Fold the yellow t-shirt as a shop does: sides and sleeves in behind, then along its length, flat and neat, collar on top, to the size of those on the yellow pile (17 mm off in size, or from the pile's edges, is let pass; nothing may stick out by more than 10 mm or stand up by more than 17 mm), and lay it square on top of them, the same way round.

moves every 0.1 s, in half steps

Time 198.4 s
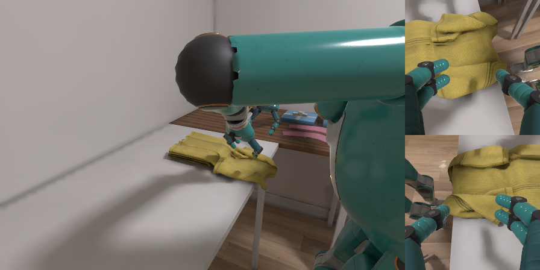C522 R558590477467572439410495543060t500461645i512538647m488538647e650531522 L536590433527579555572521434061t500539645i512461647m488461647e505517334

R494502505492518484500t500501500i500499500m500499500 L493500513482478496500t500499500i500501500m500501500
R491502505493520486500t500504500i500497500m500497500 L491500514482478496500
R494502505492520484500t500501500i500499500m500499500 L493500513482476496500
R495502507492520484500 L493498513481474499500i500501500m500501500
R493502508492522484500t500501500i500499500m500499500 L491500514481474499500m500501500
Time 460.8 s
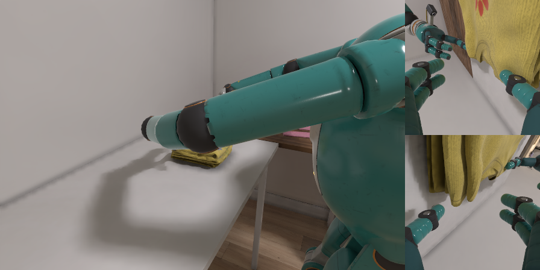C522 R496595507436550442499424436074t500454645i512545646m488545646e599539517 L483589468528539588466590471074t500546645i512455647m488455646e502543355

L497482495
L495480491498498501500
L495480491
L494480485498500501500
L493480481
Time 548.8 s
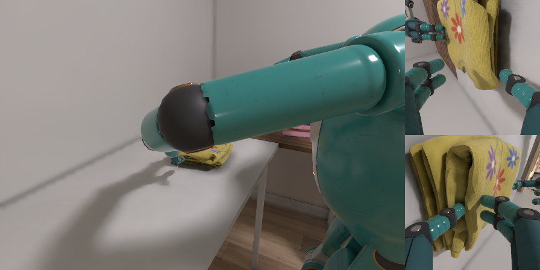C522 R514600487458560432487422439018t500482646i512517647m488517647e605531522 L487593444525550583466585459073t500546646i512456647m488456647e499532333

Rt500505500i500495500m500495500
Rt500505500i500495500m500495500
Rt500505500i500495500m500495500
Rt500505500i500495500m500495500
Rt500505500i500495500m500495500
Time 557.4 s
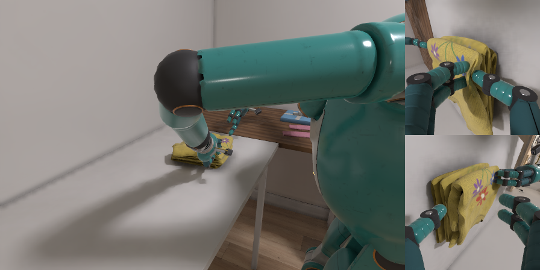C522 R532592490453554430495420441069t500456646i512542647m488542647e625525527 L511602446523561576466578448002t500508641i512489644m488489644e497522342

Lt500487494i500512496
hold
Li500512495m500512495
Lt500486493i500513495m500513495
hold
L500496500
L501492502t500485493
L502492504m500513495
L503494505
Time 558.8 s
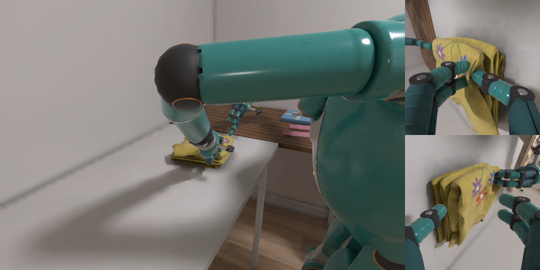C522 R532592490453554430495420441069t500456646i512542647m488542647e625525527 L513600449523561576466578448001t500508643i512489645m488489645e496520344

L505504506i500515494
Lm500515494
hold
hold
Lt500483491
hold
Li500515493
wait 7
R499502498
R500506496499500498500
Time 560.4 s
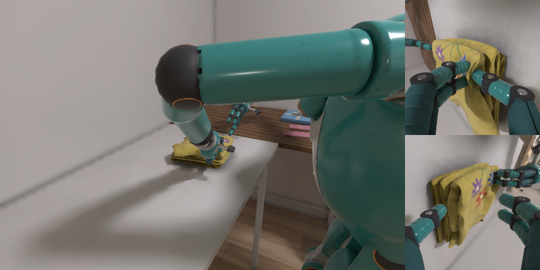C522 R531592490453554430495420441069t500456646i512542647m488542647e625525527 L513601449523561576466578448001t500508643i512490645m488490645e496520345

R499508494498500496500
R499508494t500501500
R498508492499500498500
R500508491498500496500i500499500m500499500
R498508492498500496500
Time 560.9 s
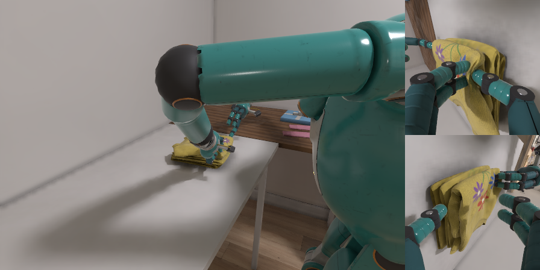C522 R531594488455555429492419442068t500457646i512542647m488542647e624527527 L513601449523561576466578448001t500508643i512490645m488490645e496520345

R496508493498500496500
R496510493498500496500t500504500i500497500m500497500
R495510491498500496500t500503500
R494508489498500496500t500505500i500496500m500496500
R494506489498500496500t500503500
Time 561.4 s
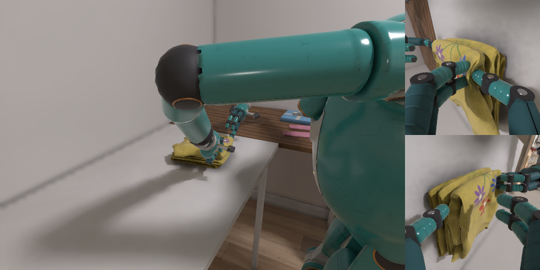C522 R530596486457555428490418443063t500460646i512539647m488539647e621528526 L513601449523561576466578448001t500508643i512490645m488490645e496520345

R494506489499500494500t500504499i500497499m500497499
R494508489t500511498i500492499m500492499
R494508492503502496500t500505500i500495500m500495500
R495508496503502496500t500507500i500492500m500492500
R496508497504500498500t500504501i500490501m500490501
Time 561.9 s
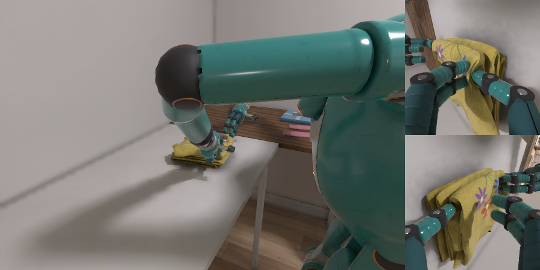C522 R529599484458557429486419443045t500469645i512531646m488531646e618528526 L513601449523561576466578448001t500508643i512490645m488490645e496520345

R497512499505500497500t500508500i500492500m500492500
R499512503505500497500t500511500i500488500m500488500
R499510503504500498500t500504499i500497499m500497499
R500510504t500511497i500491498m500491498
R500508504502502499500t500513496i500489497m500489497
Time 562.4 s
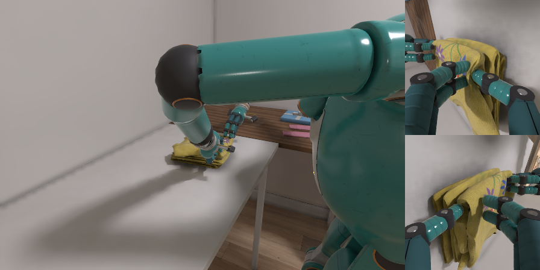C522 R528602484459560431485421440021t500481644i512519646m488519645e617529526 L513601449523561576466578448001t500508643i512490645m488490645e496520345

R501508506t500518493i500485495m500485495
R502506508t500518493i500485495m500485495
Rt500514494i500487496m500488496
Rt500510496m500490497
Rt500510496i500489497m500490497
Rt500511495i500489496m500490497
Rt500512494i500488495m500489496
Rt500513494
Ri500487495m500489495
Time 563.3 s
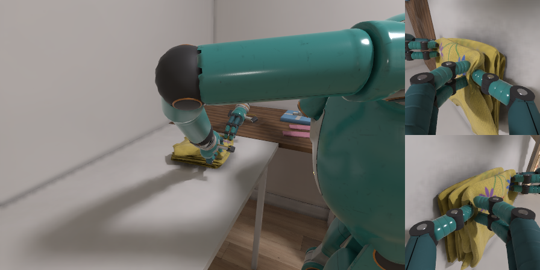C522 R529603486459560432484422440000t500494642i512509645m488508644e617529526 L513601449523561576466578448001t500508643i512490645m488490645e496520345

hold
Rt500513493m500488495
Rt500514493
hold
Ri500486494m500488495
hold
Rm500487495
Rt500515492m500487494
hold
Ri500485494
Rm500487494
hold
Ri500485493
Rt500516492
hold
hold
Rm500486494
Rt500516491
hold
Ri500484493
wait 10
R501498502
R502496504 L497502499
R501494506 L496502497
R502494508m500486493 L498502496
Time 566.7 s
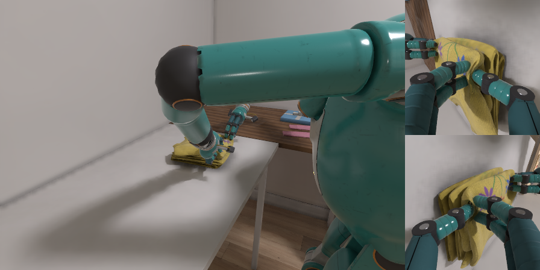C522 R529602486459560432484422440000t500494643i512508646m488507645e617529526 L513601449523561576466578448001t500508643i512490645m488490645e496521345

R502496508 L499504498
R502498508 L499506498
R502502508
R504502507 L499504498
R503504505 L499506498
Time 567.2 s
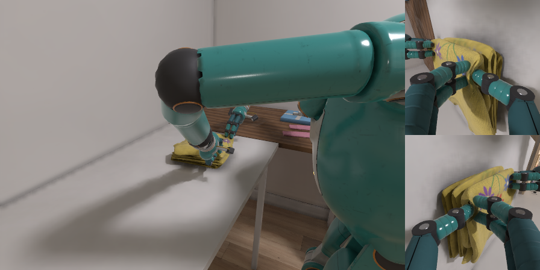C522 R529601488459560432484422440000t500494643i512508646m488507645e618528526 L513602449523561576466578448001t500508643i512490645m488489645e497522344

R501504506
R500504504
hold
hold
hold
R498496496498498501500t500514492i500486493m500488494 L501496502502500499500t500485492i500514494m500514494
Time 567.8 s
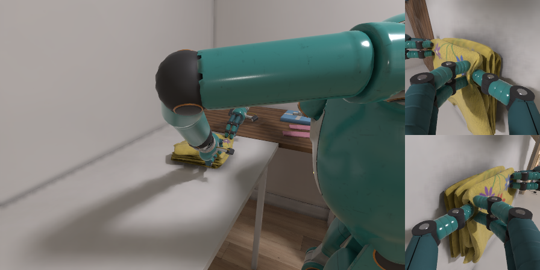C522 R530602489459560432484421440000t500494643i512508646m488507645e618529526 L513602448523561576466578448001t500508643i512490645m488489646e497522344

R497494495496498502500t500505498i500494497m500495498 L503492505504500498500t500495497i500506497m500506497
R500492496495500503500t500487502i500510500m500511501 L502488504505500497500t500510502i500492501m500493501
R502488499495500503500t500491503i500506501m500508502 L502486499506500499500i500493501m500494501
R505484506496498505500t500481502i500516501m500517501 L499486494506502499500t500519502i500484501m500484501
R508484511496498505500t500493501i500506501m500506501 L496486488505502497500t500509502i500494501m500494501
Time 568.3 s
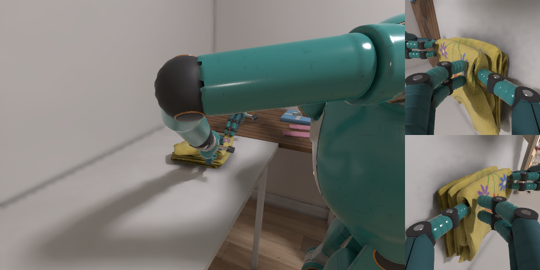C522 R530600488458557429486419443011t500485645i512514646m488514646e619529526 L513600449524558578466580451014t500516644i512484646m488485646e497524341

R511486512497500506500t500489500i500511500m500511500 L491486482505500497500t500511501i500489500m500489500
R508486511497500506500t500497500i500503500m500503500 L490488480505500497500t500503500i500496500m500496500
R502486512498500505500t500490500i500511500m500511500 L484490481506502499500t500510500i500489500m500489500e507522462
R496488513500500504500t500497500i500504500m500504500 L479492482505502502500t500503500i500497500m500497500e507524465
R489488513501498506500t500489500i500511500m500511500 L474494484505500502500t500510500i500490500m500490500e506518472
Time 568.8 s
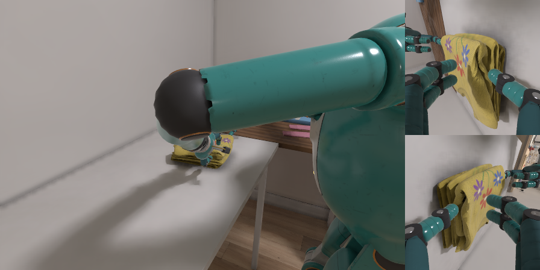C522 R531595492455553428491417445039t500471645i512528647m488528647e622529527 L509596444525553581467583456043t500531646i512471647m488470647e498528332

R481490515501498506500t500497500i500503500m500503500 L472496490505500502500t500503500i500497500m500497500e506516481
R475490517500500504500t500489500i500511500m500511500 L469496496t500511500i500489500m500489500e505514488
R474492516500500504500t500497500i500503500m500503500 L472498499503500501500t500503500i500497500m500497500
R474494511t500489500i500511500m500511500 L473498500t500510500i500490500m500490500
R476492510502500504500t500497500i500503500m500503500 L472496503t500503500i500497500m500497500
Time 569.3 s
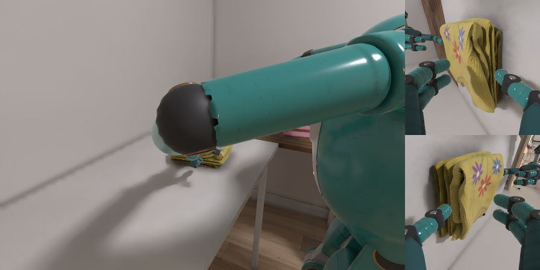C522 R525593496454551428495417444057t500462645i512536647m488536647e618530526 L501595442525551583466584458060t500539646i512462647m488462647e499531329

R475492508t500492500i500508500m500508500 L473498505t500506500i500493500m500493500
R476496506t500497500i500503500m500503500 L473500505502500499500i500496500m500496500
R476496506501502502500t500496500i500505500m500505500 L471500504t500503500i500496500
R475496504 L471500506
R475494504503500501500t500498500 L472498508
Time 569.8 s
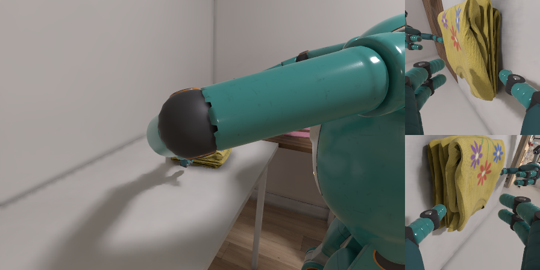C522 R518591498452551428497418443071t500455646i512544647m488544647e613531524 L494595444525550583466585459072t500545646i512456647m488456647e499534331

R477498503503500501500 L475498508
R478498500 L475498508
R479498499 L478498509t500501500m500499500
R482498500 L480500508
R486500498502500499500 L481502507
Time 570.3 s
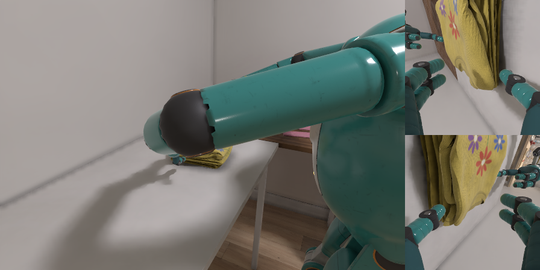C522 R512591498452552429497418442073t500454646i512544647m488544647e607532522 L488594446525550583466585459073t500546646i512456647m488456647e499535334

R490502498
L496500502
hold
hold
R496500502 L499502503
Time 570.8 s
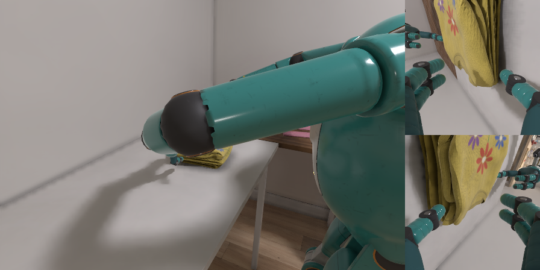C522 R511591498453553429497419442073t500454646i512544647m488544647e606532522 L486594447525550583466585459073t500546646i512456647m488455647e499535336

R492500502 L496506505
R488500502 L494508505
R487502500 L494506505t500499500i500501500m500501500
R487502500 L495506507498500501500i500500499
R487502500t500501500i500499500 L496506509i500501500m500500499
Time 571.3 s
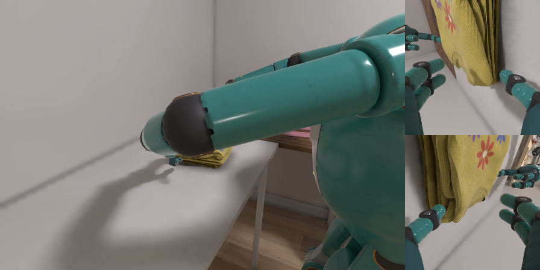C522 R508591498453553429497419442073t500454646i512544647m488544647e603533520 L485596448525550583466585459073t500546646i512456647m488456647e499536338

R485502501 L496508509498500501500
R486504498 L496508509498500501500m500501500
R486504498m500499500 L497508508498500501500
R485504497m500500499 L498508510
R487504496t500504500i500497500m500497500 L501506511498500501500t500496500i500503500m500503500
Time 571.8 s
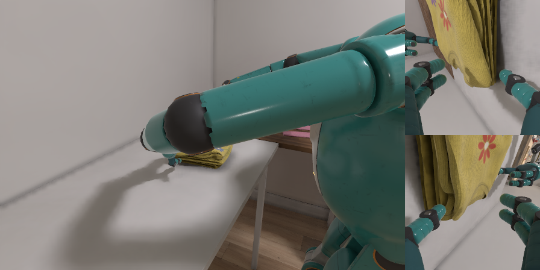C522 R504592498453552429497419442072t500455646i512544647m488544647e598534518 L484598451524552582465584458072t500545646i512456647m488457647e499537341

R488504495t500502500i500498500 L504504512t500498500i500501500m500501500
R489504492t500504500i500497500m500497500 L505504513498498501500t500497500i500503500m500503500
R491506491i500497500m500497500 L507506514t500500499i500501500m500501500
R490506489502502499500t500505500i500497500m500497500 L507504514498500501500t500496500i500503500m500503500
R490508489501502497500t500503500i500497500m500497500 L505502513t500497500i500503500m500503500
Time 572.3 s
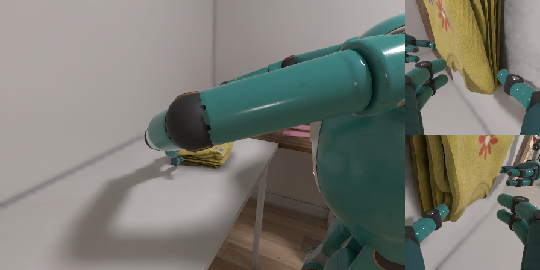C522 R501593496452553430496419441064t500459646i512540647m488540647e596535516 L485600454524553581465583456066t500542645i512459647m488459647e499537345

R489508488501500497500t500504500i500497500m500497500 L502496508498500501500t500496500i500503500m500503500
R492508489501500497500t500510499i500492499m500492499 L502494504496500500500t500490499i500508499m500508499
R492506489501502497500t500504500i500495500m500495500 L498490501t500495500i500505500m500505500
R493508490500502496500t500503500m500497500 L498490501496498502500t500492500i500508500m500508500
R494510492503500496500t500510498i500491499m500491499 L499498503495498503500i500510500m500510500
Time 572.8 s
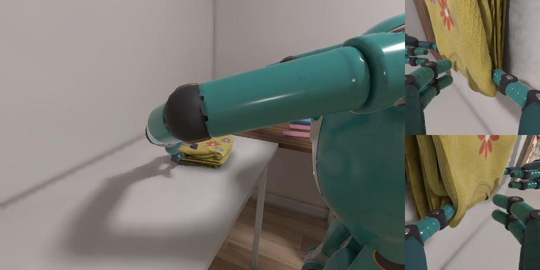C522 R499595493453555430493419441050t500467645i512534647m488534646e593536515 L486598456523555580465581454050t500534645i512466646m488466646e499534346

R495508496t500507500i500493500m500493500 L501504506495500503500t500492500i500512500m500512500
R496508500504500498500t500511500i500488500m500488500 L503508505495500503500t500488500i500512500m500512500
R497510504t500505501i500489500m500489500 L501508502495498503500t500496500i500502500m500502500
R496508505502502499500t500511500i500488500m500489500 L498506501t500488497i500507498m500507498
R498508505502502499500t500504500i500495500m500496500 L496508497496500500500t500495500i500505500m500505500
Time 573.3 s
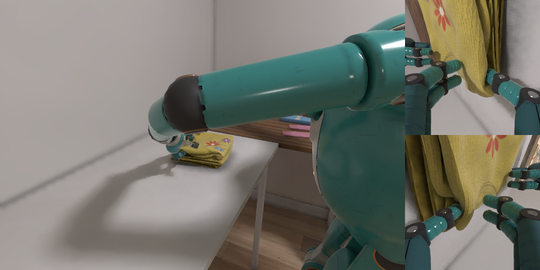C522 R498598493454557432492421439024t500479645i512520646m488520646e591536513 L485599456521559578463578450028t500523645i512478646m488478646e498532349

R501506506504500498500t500504500i500495500m500496500 L496508497t500496500i500504500m500504500
R501504506t500504500i500495500m500496500 L496502497498500501500t500498501i500503501m500502501
R500502504 L498502496t500497501i500504501m500504501
Rt500504500i500495500m500496500 Lt500496500i500504500
Rt500504500i500495500m500496500 Lt500496500i500505500m500505500
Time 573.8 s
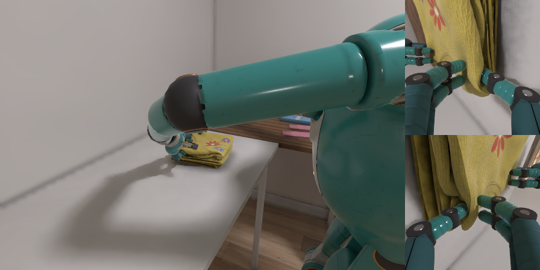C522 R498599494455559433491422438011t500485645i512513647m488515646e591537513 L485601456521561577463577449015t500516645i512484647m488484647e498532349

Rt500504500i500495500m500496500 Lt500495500i500506500m500506500
Rt500504500i500495500m500496500 Lm500506500
Rt500505500i500494500m500496500 Lt500496500i500506500m500505500
Rt500505500i500494500m500495500 Lt500495500i500506500m500506500
Rt500505500i500493499m500495500 Lt500495500i500506500m500506500
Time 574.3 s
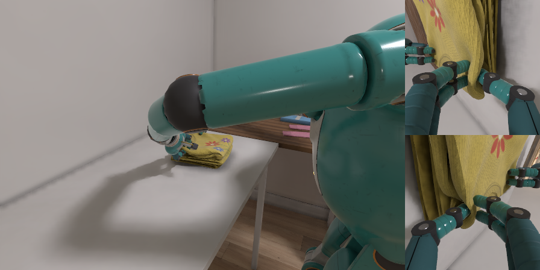C522 R498599494455558433491422438003t500490646i512508648m488510647e591537513 L485601456521561577463577449003t500511646i512491647m488491647e498532349

Rt500506500i500492499m500495500 Lt500495500i500507499m500506499
Rt500502499m500494499 Lt500494499i500508499m500508499
Ri500496498m500493499 Lt500494497i500506497m500506497
Rm500492499 Lt500484493i500513494m500514494
Rm500492499 Lt500476487i500520490m500520490
Rt500512495i500489496m500492496 Lt500473485i500522489m500522489
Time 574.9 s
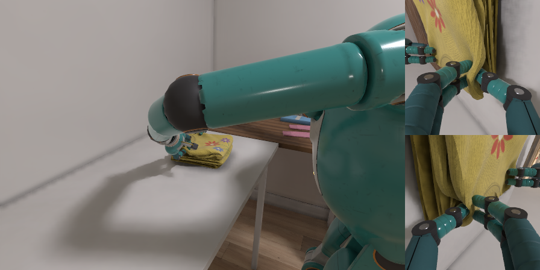C522 R498599494455558433491422438001t500488647i512507648m488506648e591537513 L485601456521561577463577449000t500509646i512493648m488493648e498532349

Rt500521490i500482492m500487492
Rt500528485i500477489m500482489
Rt500527485i500478488
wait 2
R501498502 L501496502
R502494504 L500492504
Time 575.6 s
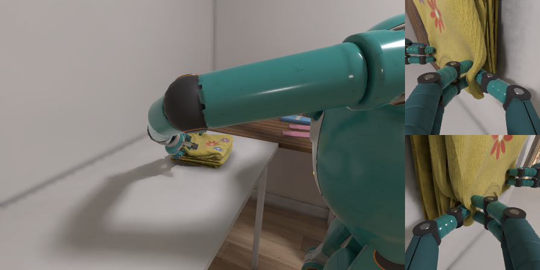C522 R498599494455558433491422438000t500490646i512505648m488506647e591536513 L485601456521561577463577449000t500509646i512494648m488494648e498531349

R503492505 L500490504
R503494505 L501490506
R504496507 L501494511
R505498509 L502496512
R506502511 L503500514
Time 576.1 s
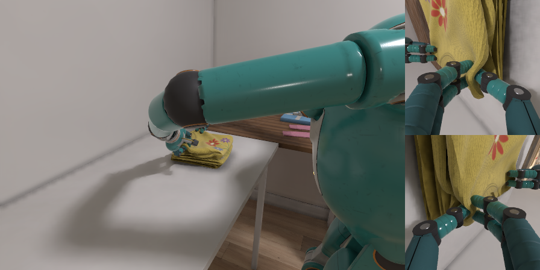C522 R499597496455559433491422438000t500490646i512505648m488506647e592536514 L485598458521561577463577449000t500509646i512494648m488494648e498530351

R506504511 L502502517
R505502509 L504506512
R501502506 L501506506
R499506503 L501510502
R500508500 L500512500
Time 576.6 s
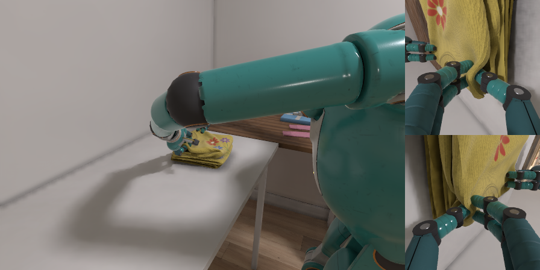C522 R500598498454558433491422438000t500490646i512505648m488506647e592536513 L486600461521561577463577449000t500509646i512494648m488494648e499531353

R500508500 L499512498
R500508500 L499510498
R499506498
hold
L498502501
